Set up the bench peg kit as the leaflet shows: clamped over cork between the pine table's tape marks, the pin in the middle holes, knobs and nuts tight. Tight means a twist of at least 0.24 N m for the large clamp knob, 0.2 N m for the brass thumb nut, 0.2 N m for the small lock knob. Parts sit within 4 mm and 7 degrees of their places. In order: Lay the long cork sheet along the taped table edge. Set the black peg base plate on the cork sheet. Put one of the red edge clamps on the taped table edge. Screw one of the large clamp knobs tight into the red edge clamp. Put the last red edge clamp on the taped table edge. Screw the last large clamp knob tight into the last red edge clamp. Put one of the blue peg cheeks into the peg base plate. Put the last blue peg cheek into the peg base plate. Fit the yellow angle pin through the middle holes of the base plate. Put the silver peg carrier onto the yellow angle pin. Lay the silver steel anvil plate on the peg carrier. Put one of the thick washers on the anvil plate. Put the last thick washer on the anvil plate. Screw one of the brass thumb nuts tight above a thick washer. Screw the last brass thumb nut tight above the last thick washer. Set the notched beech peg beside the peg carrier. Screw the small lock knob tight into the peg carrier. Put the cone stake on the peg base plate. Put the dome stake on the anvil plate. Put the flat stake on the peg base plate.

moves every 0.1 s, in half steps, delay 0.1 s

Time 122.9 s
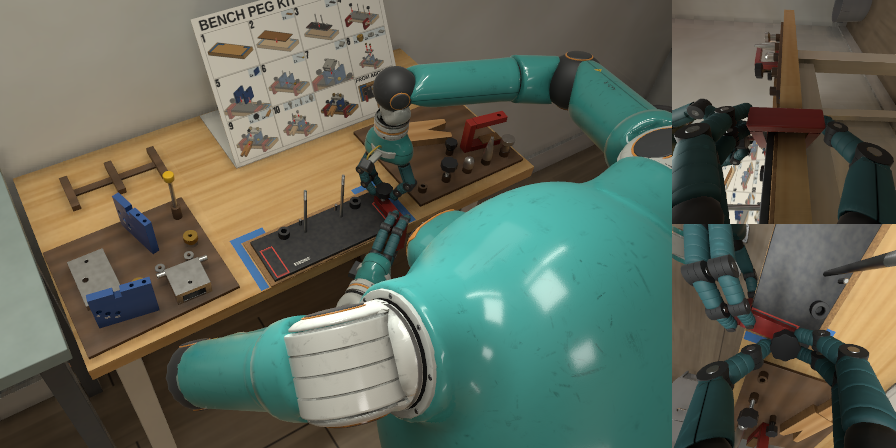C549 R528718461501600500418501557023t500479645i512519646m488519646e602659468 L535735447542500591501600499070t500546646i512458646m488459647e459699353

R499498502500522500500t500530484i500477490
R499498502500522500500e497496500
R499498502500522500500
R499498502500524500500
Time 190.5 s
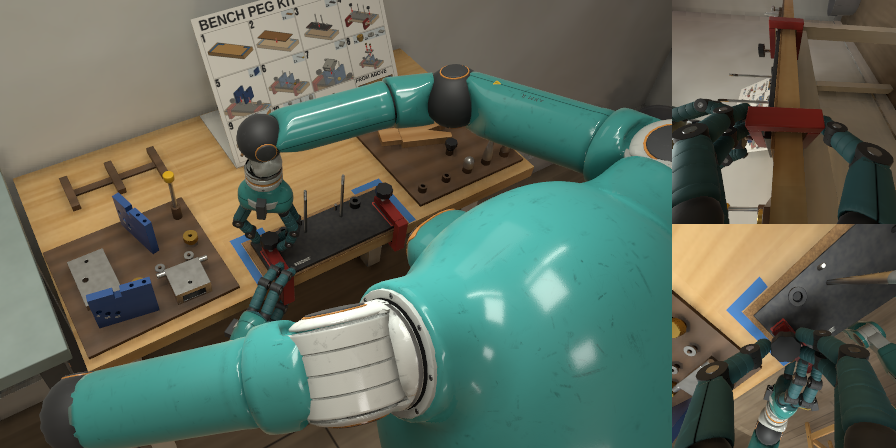C549 R475718429500600500600500491027t500477646i512521647m488523647e548651445 L483736415543500590502600499070t500545646i512457646m488457646e433674327

R499494502500584500500t500525489i500482493m500480493
R500494503499602502500t500527487i500480491m500477491
R502496501500606503500t500529485i500477490m500475490
R502496501502606501500
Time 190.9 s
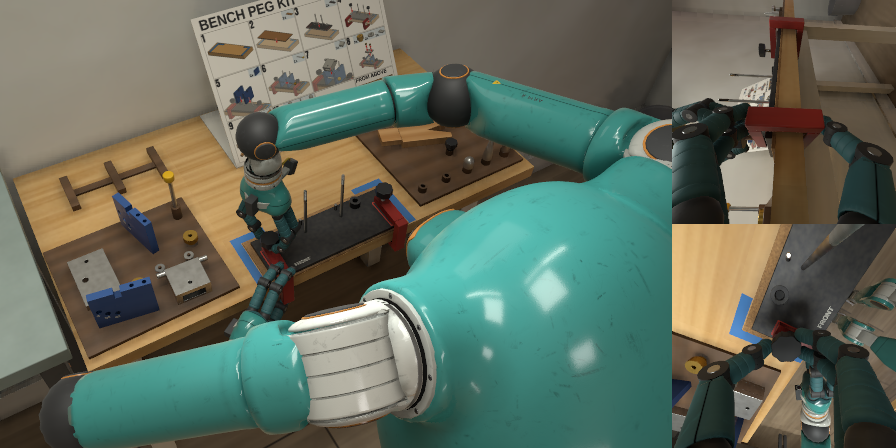C549 R475717429500600500587500451023t500480645i512520646m488522646e548651445 L483736415543500590502600499070t500545646i512457646m488457646e433674327

R500496500500608500500e500502500
R500496500500606500500
R502496501502606501500
R502496501502608501500
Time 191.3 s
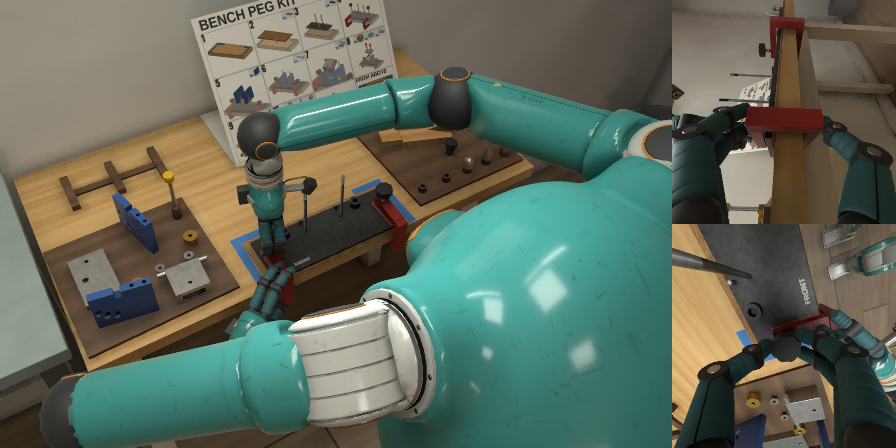C549 R476717429500600500525500403023t500480645i512520646m488522646e549652445 L483736415543500590502600500070t500545646i512457646m488457646e433674327

R502496501502606501500
R500496500502608501500e503504500
R501496498500606503500
R500496500500606500500
